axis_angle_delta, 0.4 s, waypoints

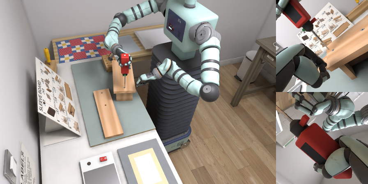R 465 150 1168, 48 88 -6, -88 48 1, 16, tips 12 27 101, 17 69 108, 2 43 101. L 369 163 1003, 32 -12 -94, -94 6 -33, 0, tips 17 -35 85, 14 -54 108, 4 -38 77. Base. Camera 803 979 1867, -33 -63 -70, -91 42 5

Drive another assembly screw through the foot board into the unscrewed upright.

right position: 0.0 0.0 0.0; rotation: -0.91 0.41 0.03 0.1; gripper: 0.1; thumb: 0.8 3.7 -2.2; index: -0.1 -2.3 -0.3; middle: 0.2 -0.8 -0.4
left position: 0.0 0.0 0.0; gripper: 8.1; thumb: -0.4 4.5 1.9; index: 0.3 -3.5 -0.4; middle: 0.0 -4.9 2.8
base: 0.0 0.0 0.0
